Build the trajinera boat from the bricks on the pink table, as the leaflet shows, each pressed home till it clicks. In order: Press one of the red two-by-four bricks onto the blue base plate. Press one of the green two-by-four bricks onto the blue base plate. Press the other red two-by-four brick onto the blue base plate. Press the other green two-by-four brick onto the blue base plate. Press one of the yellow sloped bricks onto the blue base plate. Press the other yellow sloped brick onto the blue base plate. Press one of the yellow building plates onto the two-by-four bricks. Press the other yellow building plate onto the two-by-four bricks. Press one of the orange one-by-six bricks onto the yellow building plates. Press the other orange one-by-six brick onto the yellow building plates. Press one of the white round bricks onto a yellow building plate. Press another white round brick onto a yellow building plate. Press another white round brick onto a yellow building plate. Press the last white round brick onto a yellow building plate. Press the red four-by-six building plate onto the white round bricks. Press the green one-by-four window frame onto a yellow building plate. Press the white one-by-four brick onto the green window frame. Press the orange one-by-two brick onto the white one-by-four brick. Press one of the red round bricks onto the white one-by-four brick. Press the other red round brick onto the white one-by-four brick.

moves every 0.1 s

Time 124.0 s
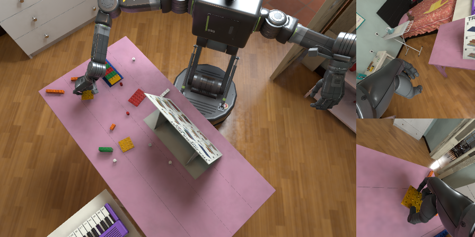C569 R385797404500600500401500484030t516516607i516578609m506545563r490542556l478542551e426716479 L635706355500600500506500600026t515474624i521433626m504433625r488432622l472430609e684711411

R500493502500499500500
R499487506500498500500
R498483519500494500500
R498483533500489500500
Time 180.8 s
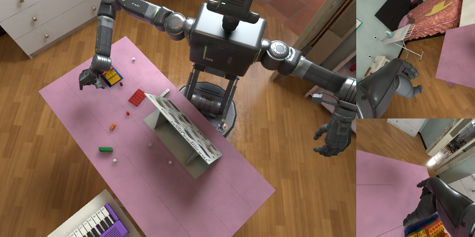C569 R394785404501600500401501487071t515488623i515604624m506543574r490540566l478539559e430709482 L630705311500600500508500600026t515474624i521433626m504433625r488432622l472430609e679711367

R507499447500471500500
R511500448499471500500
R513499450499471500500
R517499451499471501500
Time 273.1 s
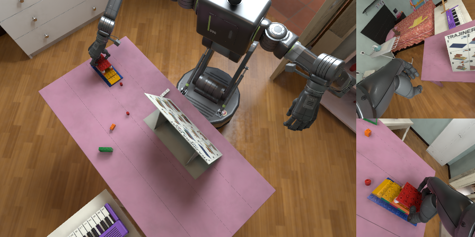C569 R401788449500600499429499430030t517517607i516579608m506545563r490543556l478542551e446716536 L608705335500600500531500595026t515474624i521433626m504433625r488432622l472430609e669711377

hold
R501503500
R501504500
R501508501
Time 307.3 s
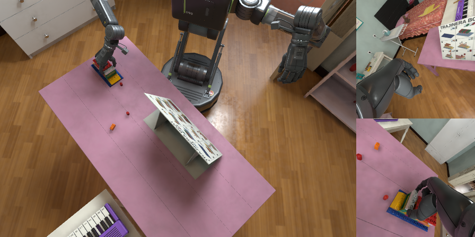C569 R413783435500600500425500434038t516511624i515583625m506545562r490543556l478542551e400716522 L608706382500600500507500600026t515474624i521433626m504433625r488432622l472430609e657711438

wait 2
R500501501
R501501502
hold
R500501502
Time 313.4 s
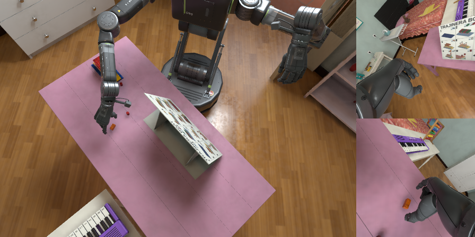C569 R422792358500600500456500410056t515499624i515595625m506544574r490540566l479539560e426724457 L608706382500600500507500600026t515474624i521433626m504433625r488432622l472430609e657711437

hold
R499499502
hold
hold
R500504503t500501500i500498500
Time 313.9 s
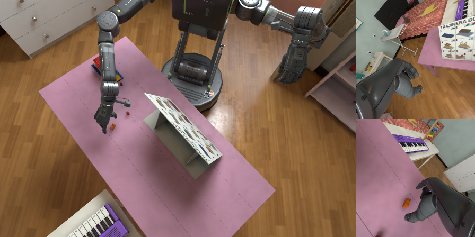C569 R422792358500600500456500410056t515499624i515595625m506544574r490540566l479539560e425724457 L608706382500600500507500600026t515474624i521433626m504433625r488432622l472430609e657711437

R500511504t500507500i500493500
R500517504t500512500i500488500
R500518503t500512500i500488500
R500516502t500503500i500497500
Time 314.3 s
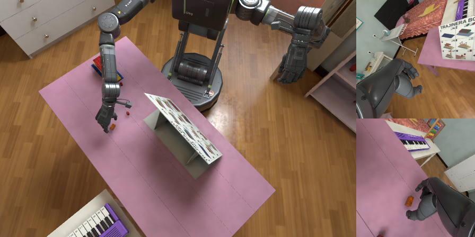C569 R422798359500600500456500410039t515509624i515583625m506544574r490540566l479539560e426727457 L608706382500600500507500600026t515474624i521433626m504433625r488432622l472430609e657711437

R499512502t500513499i501487499m500500498r500501498l500500498
R500506501t500503500i500498500m500499500r499500500l501500500
R500503501t500508499i501491499m500500499l500500499
Rt500497500i500504500m500500501r500500501l500500501
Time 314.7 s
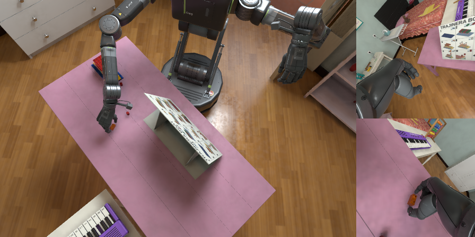C569 R422802359500600500456500410028t515516624i515576625m506543574r490540565l479539559e427729457 L608706382500600500507500600026t515474624i521433626m504433625r488432622l472430609e657711437

hold
hold
hold
hold
Rt500506500i500496500
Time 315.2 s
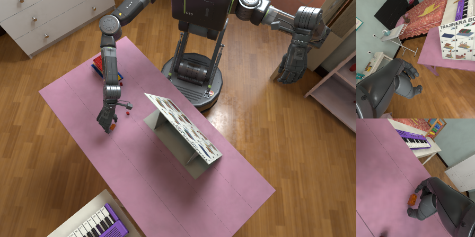C569 R422802359500600500456500410032t515514624i515580625m506544574r490540566l478539560e427729457 L608706382500600500507500600026t515474624i521433626m504433625r488432622l472430609e657711437

hold
Ri500496500
Rt500504500i500496500
Ri500496500
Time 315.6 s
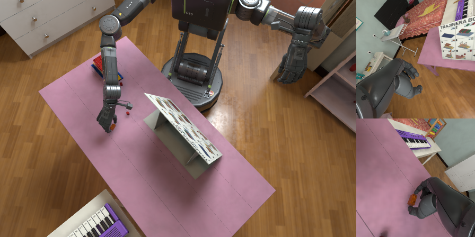C569 R422802359500600500456500410023t515521624i516574625m506544574r490540566l478539560e427729457 L608706382500600500507500600026t515474624i521433626m504433625r488432622l472430609e657711437

Rt500503500
Rt499503500i499496500
Rt499504500
Rt500504500i500496500
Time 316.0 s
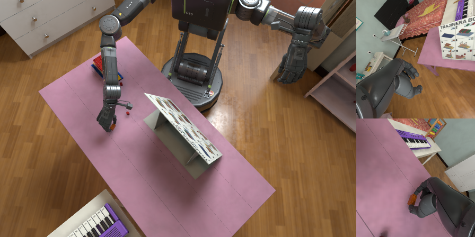C569 R422802359500600500456500410017t515524624i515570625m506544574r490540566l478539560e427729457 L608706382500600500507500600026t515474624i521433626m504433625r488432622l472430609e657711437

Rt500504500i500496500
Rt500499500i500501500
Rt501507498i501493498m500500499r500500499l500500499
Rt501515496i502485496m500500497r500500497l501500497
Rt502521494i503480494
R500496501m500500497r500500497l501501497
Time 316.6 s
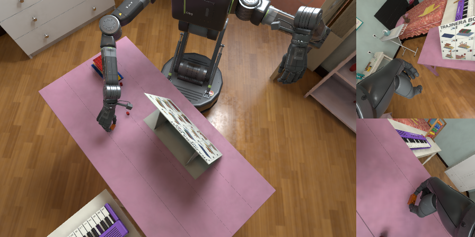C569 R422802359500600500456500410014t515527624i515568625m506544572r490540563l479539557e427729457 L608706382500600500507500600026t515474624i521433626m504433625r488432622l472430609e657711437

R500491501i503481494m500500497r500500497l501500498
R499481501m500500497l500500498
R499472501m500500497r500500497l500500498
R499473501
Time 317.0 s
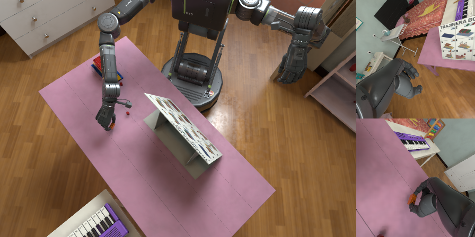C569 R422796359500600500456500410014t515527624i516568625m506544568r490540560l479540554e425726458 L608706381500600500507500600026t515474624i521433626m504433625r488432622l472430609e657711437

R500484501m500500497r500501497l500501498e498490501
hold
Rm500500497l500501498
Rr499501499
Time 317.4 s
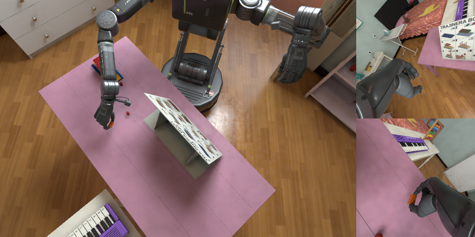C569 R422792359500600500456500410014t515527624i516568625m506544564r490541557l478541552e424724458 L608706381500600500507500600026t515474624i521433626m504433625r488432622l472430609e657711437

R500498501
R500491502m500501499r500501499l500501499
R499481504
R496468510500501500500
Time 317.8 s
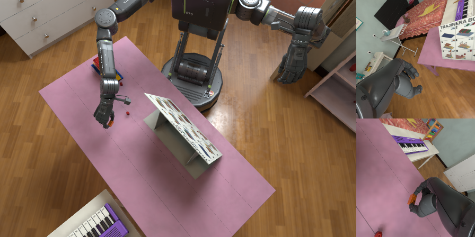C569 R422787360500600500456500410014t515527624i516568625m506545563r490542556l478542551e423722459 L608706381500600500507500600026t515474624i521433626m504433625r488432622l472430609e657711437

R492459519500503500500t503520494r499501499
R489459532500505500500e475475529
R487466543500506500500e471478539
R486478552500507499500e471484544
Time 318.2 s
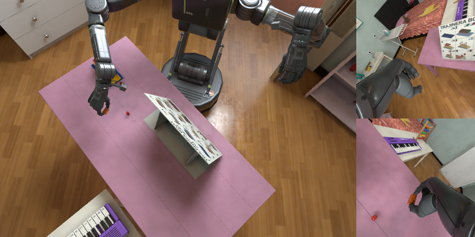C569 R417773373499600499450499413014t516527624i516568625m506545563r489543556l478542551e414713469 L608706382499600500507500600026t515474624i521433626m504433625r488432622l472430609e657711438

R486487556501509499500
R488493558501509499500
R490497559501509500500
R493499559501509500500
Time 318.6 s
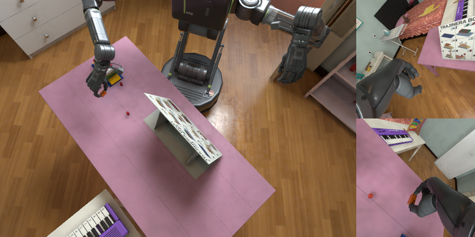C569 R413770396499600500440499420014t516527624i516568625m506545563r489543556l478542551e404711489 L608706382500600500507500600026t515474624i521433626m504433625r488432622l472430609e657711437

R495500559501509500500e487499548
R497500559500509499500e490499549
R499500559501509499500
R502501559501510499500
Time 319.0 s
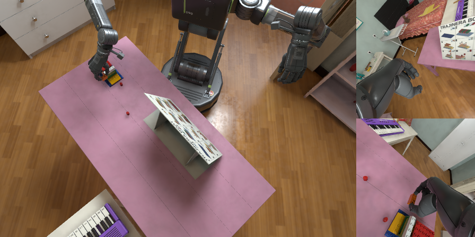C569 R412770419500600500430500428014t516527624i516568625m506545563r489543556l478542551e400711508 L608706382500600500507500600026t515474624i521433626m504433625r488432622l472430609e657711438

R504502554501509500500
R504507544501507500500
R504512532501505500500
R502514518
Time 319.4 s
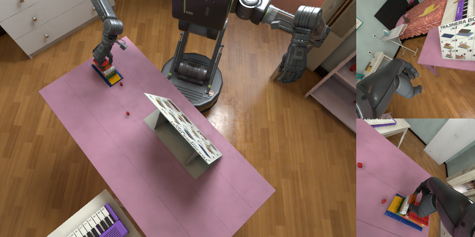C569 R413773435500600500424499435014t516527624i516568625m506545563r489543556l478542551e400714522 L608706382500600500507500600026t515474624i521433626m504433625r488432622l472430609e657711438

R501512507
R500508501
hold
R500501500
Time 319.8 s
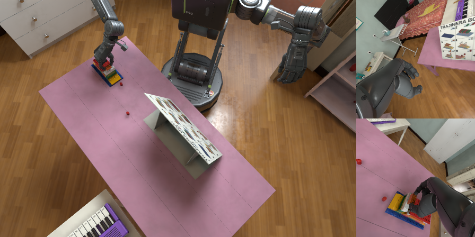C569 R414776436500600500424500435014t516527624i516568625m506545563r489543556l478542551e400714523 L608706382500600500507500600026t515474624i521433626m504433625r488432622l472430609e657711438

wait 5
R500500499
hold
hold
hold
R500502500
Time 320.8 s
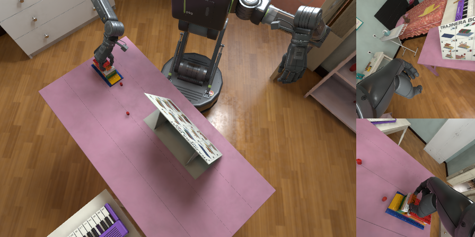C569 R414777435500600500424500435014t516527624i516568625m506545563r489543556l478542551e400714523 L608706382500600500507500600026t515474624i521433626m504433625r488432622l472430609e657711438

R500504500
R500504500
R500503500
R500502500
